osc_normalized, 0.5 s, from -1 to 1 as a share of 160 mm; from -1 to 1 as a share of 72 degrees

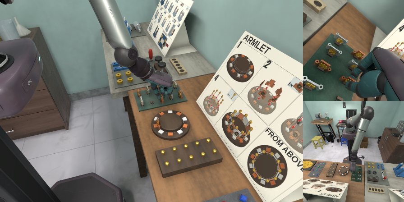R 516 116 27, 0 1 -100, 100 1 0, 0, tips 15 38 125, 16 54 126, 7 43 74, -10 40 66, -22 39 59. Base. Camera 357 -486 525, 15 75 -64, 97 -24 -7

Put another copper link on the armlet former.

[-0.023, -0.260, 0.302, 0.000, -0.016, 0.215, 1.00, 0.006, 0.052, -0.023, 0.010, -0.056, -0.030, 0.000, -0.004, -0.029, 0.001, 0.000, -0.028, 0.008, 0.000, -0.027, 0.000, 0.000, 0.000]
